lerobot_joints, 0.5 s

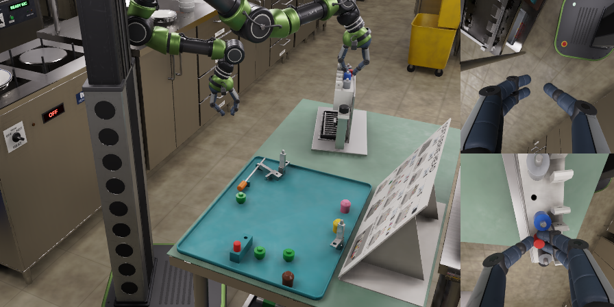R joints -33 43 54 -27 -71 -131, 669 115 1118, -4 3 -100, -97 22 4, 5, tips 0 -12 145, 12 8 145, -12 13 146. L joints 2 -27 109 0 -110 0, 249 228 911, 19 1 -98, -98 -4 -19, 20, tips 0 19 145, 12 -18 147, -12 -18 147. Torso joints 841. Base. Camera 260 -1524 1772, 0 86 -51, 100 0 0
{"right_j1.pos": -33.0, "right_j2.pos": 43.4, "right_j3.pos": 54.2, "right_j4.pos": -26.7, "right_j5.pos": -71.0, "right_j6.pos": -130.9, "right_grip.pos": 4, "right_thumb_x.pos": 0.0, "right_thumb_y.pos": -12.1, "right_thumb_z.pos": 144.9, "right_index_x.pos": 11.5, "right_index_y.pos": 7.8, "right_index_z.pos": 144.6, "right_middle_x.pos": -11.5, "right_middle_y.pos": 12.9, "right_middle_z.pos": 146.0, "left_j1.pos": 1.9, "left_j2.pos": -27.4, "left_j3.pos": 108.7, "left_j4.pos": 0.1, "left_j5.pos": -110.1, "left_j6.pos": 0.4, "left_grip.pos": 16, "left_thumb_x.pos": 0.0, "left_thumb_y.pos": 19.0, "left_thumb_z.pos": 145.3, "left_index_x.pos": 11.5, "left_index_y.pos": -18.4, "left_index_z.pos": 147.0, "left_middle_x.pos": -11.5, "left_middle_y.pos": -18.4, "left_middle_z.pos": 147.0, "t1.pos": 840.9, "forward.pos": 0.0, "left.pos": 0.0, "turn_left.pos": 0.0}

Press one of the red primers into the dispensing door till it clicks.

{"right_j1.pos": -33.0, "right_j2.pos": 43.9, "right_j3.pos": 53.2, "right_j4.pos": -26.7, "right_j5.pos": -70.7, "right_j6.pos": -130.8, "right_grip.pos": 0, "right_thumb_x.pos": 0.0, "right_thumb_y.pos": 3.8, "right_thumb_z.pos": 136.9, "right_index_x.pos": 11.5, "right_index_y.pos": -1.9, "right_index_z.pos": 140.1, "right_middle_x.pos": -11.5, "right_middle_y.pos": -0.6, "right_middle_z.pos": 140.2, "left_j1.pos": 1.9, "left_j2.pos": -27.2, "left_j3.pos": 108.8, "left_j4.pos": 0.1, "left_j5.pos": -110.3, "left_j6.pos": 0.4, "left_grip.pos": 17, "left_thumb_x.pos": 0.0, "left_thumb_y.pos": 19.2, "left_thumb_z.pos": 145.3, "left_index_x.pos": 11.5, "left_index_y.pos": -18.3, "left_index_z.pos": 147.0, "left_middle_x.pos": -11.5, "left_middle_y.pos": -18.3, "left_middle_z.pos": 147.0, "t1.pos": 840.0, "forward.pos": -0.1, "left.pos": -0.1, "turn_left.pos": 0.0}
